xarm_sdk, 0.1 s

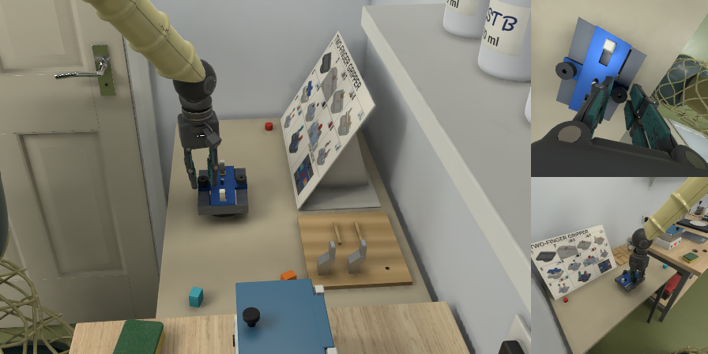R 625 1 36, 0 -1 -100, -100 -7 0, 30. Camera 578 -1078 774, 14 81 -57, 98 -18 0
arm.set_servo_cartesian([625.1, 1.3, 36.4, 180.0, -0.3, -86.2])
arm.set_gripper_position(224)

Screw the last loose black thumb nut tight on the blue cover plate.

arm.set_servo_cartesian([625.2, 1.2, 36.2, 180.0, -0.3, -59.2])
